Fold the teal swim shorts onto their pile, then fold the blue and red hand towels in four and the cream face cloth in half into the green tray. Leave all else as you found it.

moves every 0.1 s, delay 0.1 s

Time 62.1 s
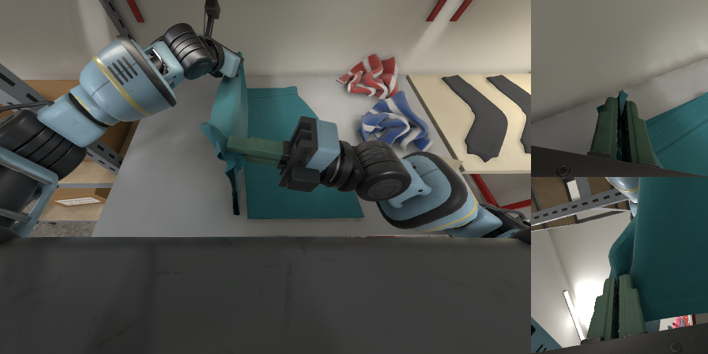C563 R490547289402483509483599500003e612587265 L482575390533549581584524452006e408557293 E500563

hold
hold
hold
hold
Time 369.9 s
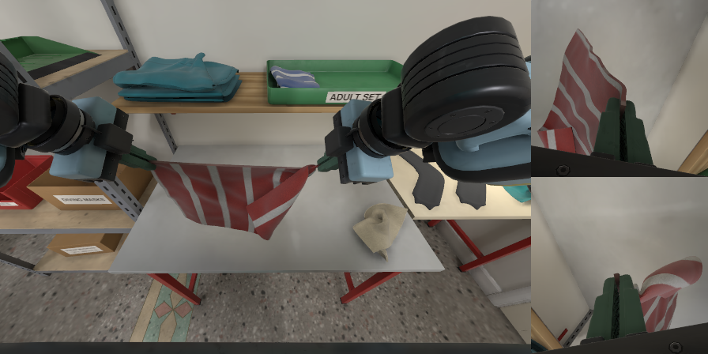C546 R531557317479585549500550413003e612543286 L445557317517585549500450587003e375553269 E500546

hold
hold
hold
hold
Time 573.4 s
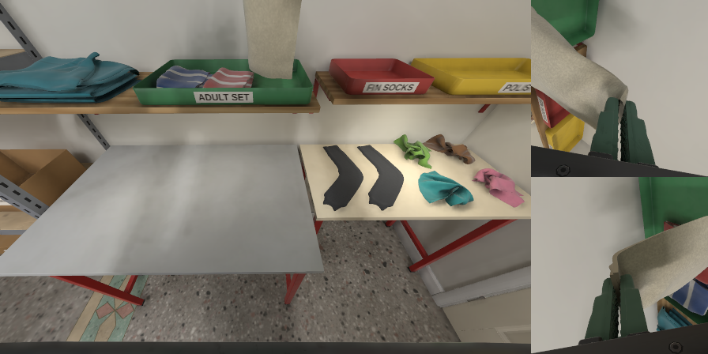C546 R513475364476547585502588453005e574502287 L493474363543542580498412547005e422505287 E500546

hold
hold
B500500500
B503499500
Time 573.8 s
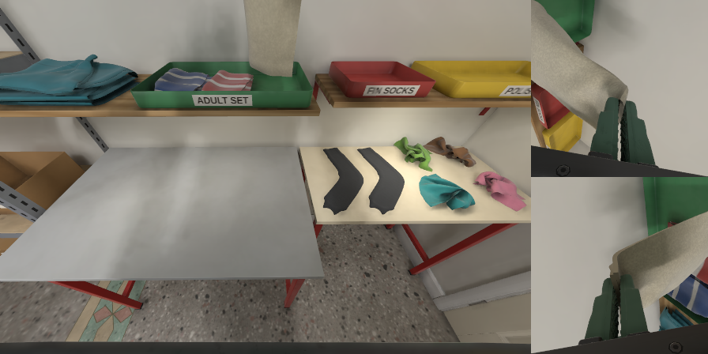C546 R513474364476546586503588453005e575502291 L493473363543541580497412547005e423505291 E500546

B505499500
B505499500
B506499500
B506499500
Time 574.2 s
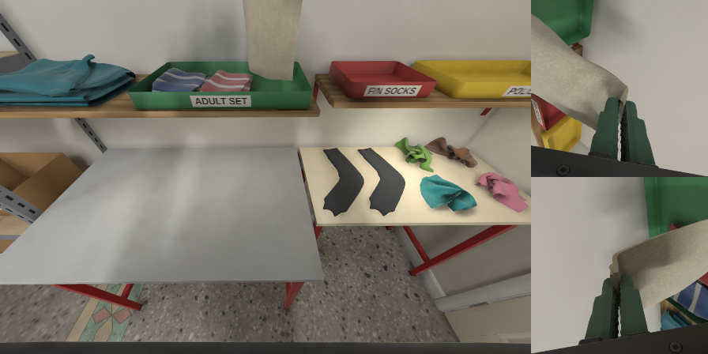C546 R513475364476546585502588453005e575502290 L493474363543541580497412547005e422505290 E500546

B507498500
B508498500
B509498500
B509498500
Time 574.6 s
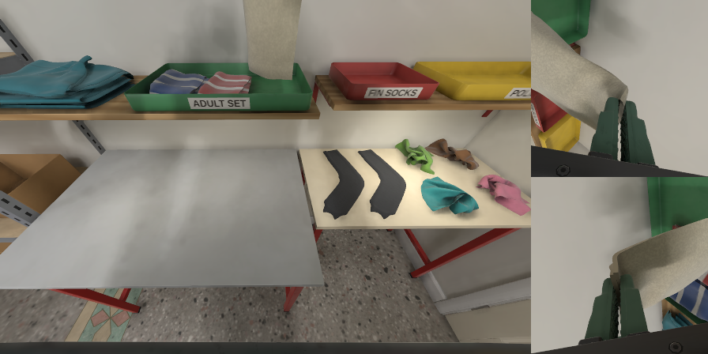C546 R513474364476546585502588453005e575502290 L493474363543541580497412547005e422505290 E500546

B509498500
B509498500
B510498500
B510498500
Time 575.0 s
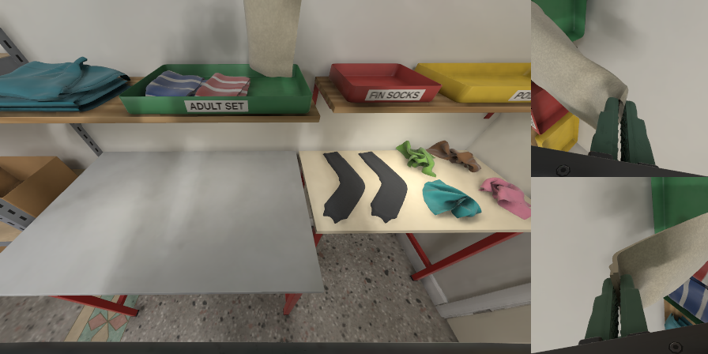C546 R513474364476546585502588453005e575502290 L493474363543541580497412547005e422505290 E500546

B510498500
B511498500
B511498500
B510497500
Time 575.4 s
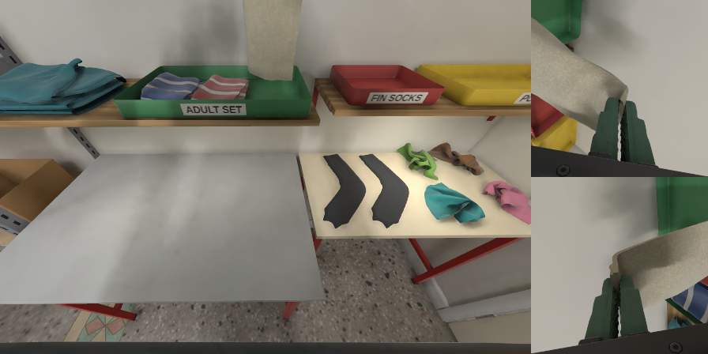C546 R513474364476546585502588453005e575502290 L493474363543541580497412547005e422505290 E500546

B510497500
B510498500
B510498500
B509498500
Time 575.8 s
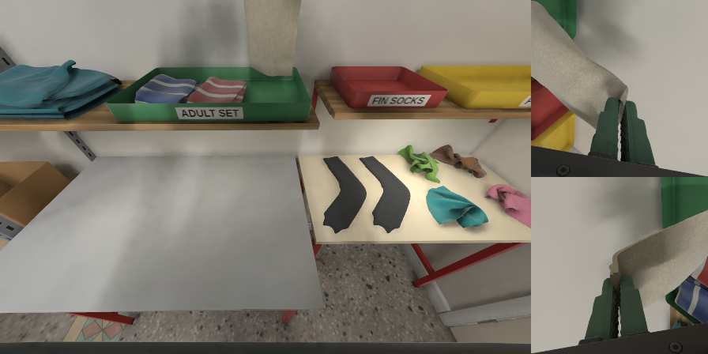C546 R513474364476546585502588453005e575502290 L493474363543541580497412547005e422505290 E500546

B509498500
B509498500
B508498500
B507499500
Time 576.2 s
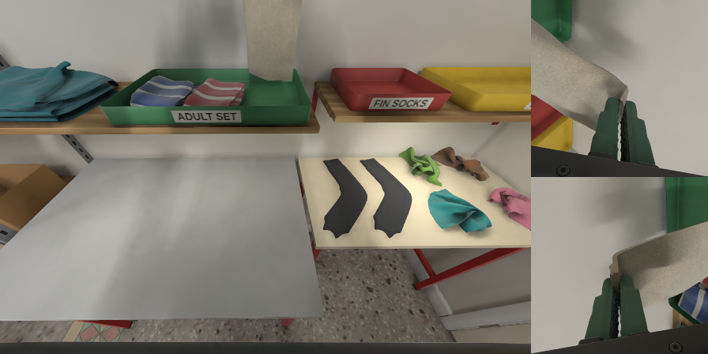C546 R513474364476546585502588453005e575502290 L493474363543541580497412547005e422505290 E500546

B506499500
B506499500
B505499500
B504499500
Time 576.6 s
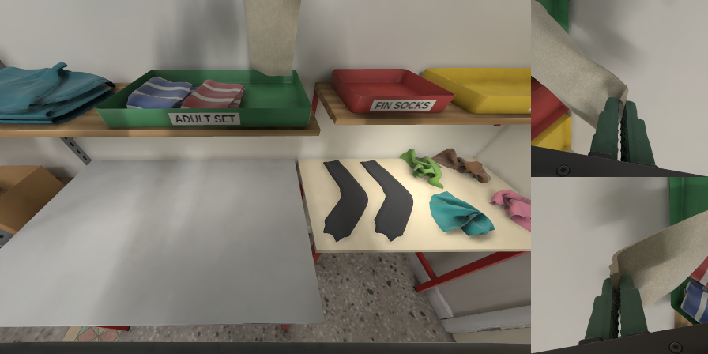C546 R513474364476546585502588453005e575502290 L493474363543541580497412547005e422505290 E500546

B503499500
B502499500
hold
hold
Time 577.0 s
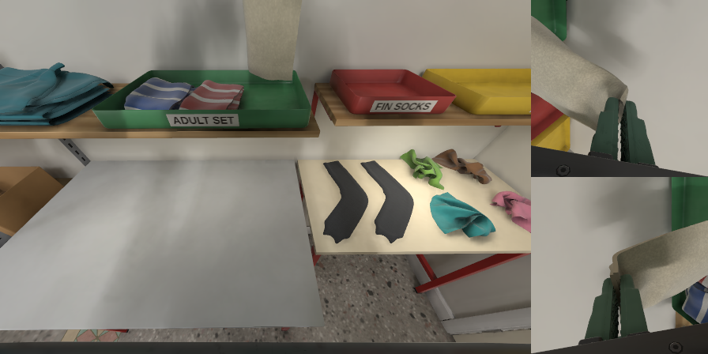C546 R513474364476546585502588453005e575502290 L493474363543541580497412547005e422505291 E500546

hold
hold
hold
hold
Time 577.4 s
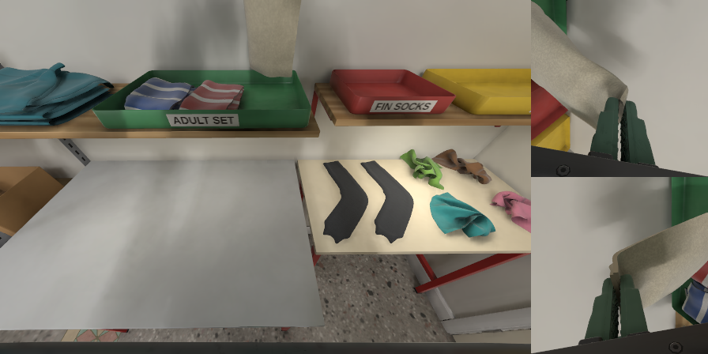C546 R513474364476546585502588453005e575502290 L493474363543541580497412547005e422505291 E500546

hold
hold
hold
hold
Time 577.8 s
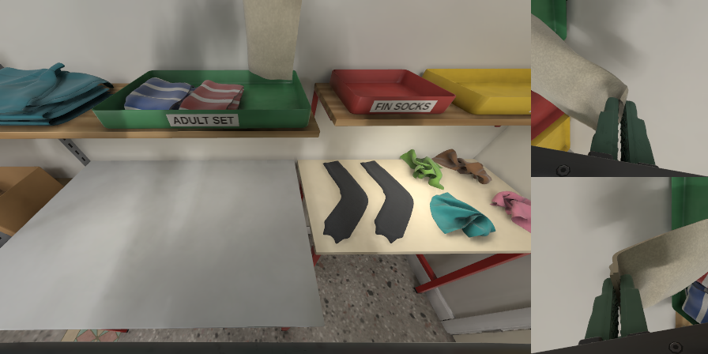C546 R513474364476546585502588453005e575502290 L493474363543541580497412547005e422505291 E500546

R500500500
hold
hold
hold
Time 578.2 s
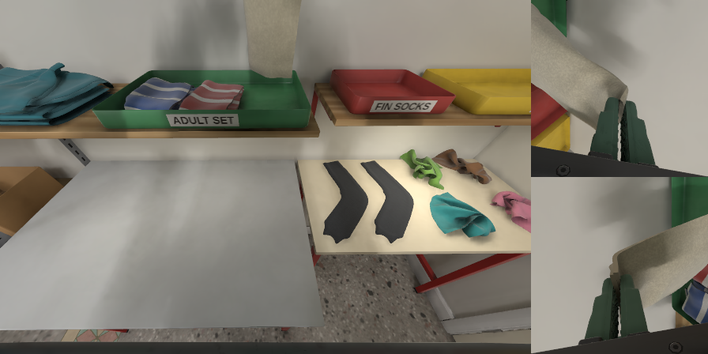C546 R513474364476546585502588453005e575502290 L493474363543541580497412547005e422505291 E500546

hold
hold
hold
hold
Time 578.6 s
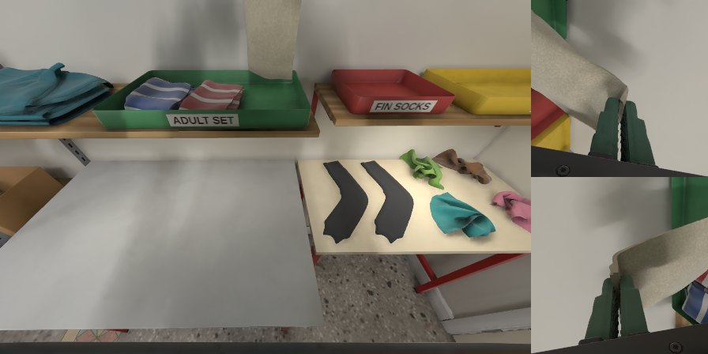C546 R513475364476546585502588453005e575502290 L493474363543541580497412547005e422505291 E500546

hold
hold
hold
hold
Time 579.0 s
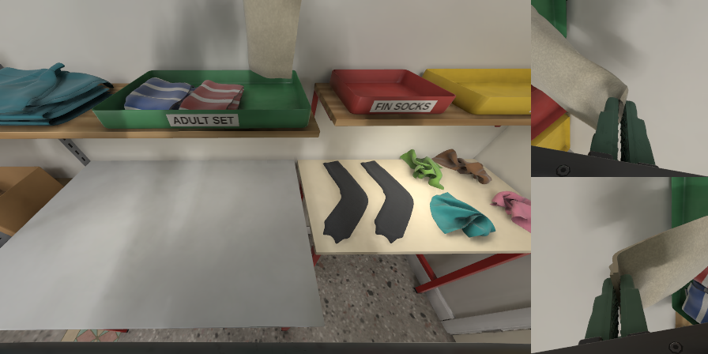C546 R513475364476546585502588453005e575502290 L493474363543541580497412547005e422505291 E500546

hold
hold
hold
hold
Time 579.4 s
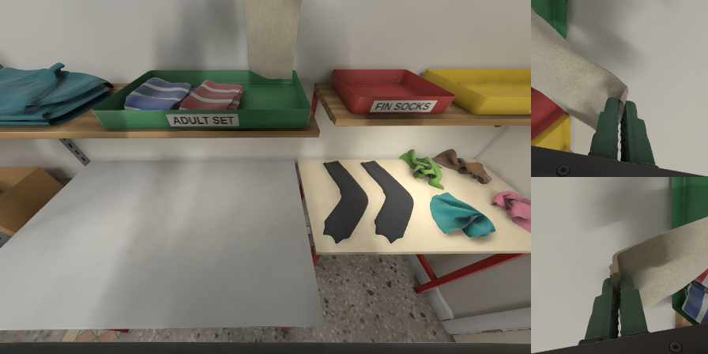C546 R513475364476546585502588453005e575502290 L493474363543541580497412547005e422505291 E500546

hold
hold
hold
hold
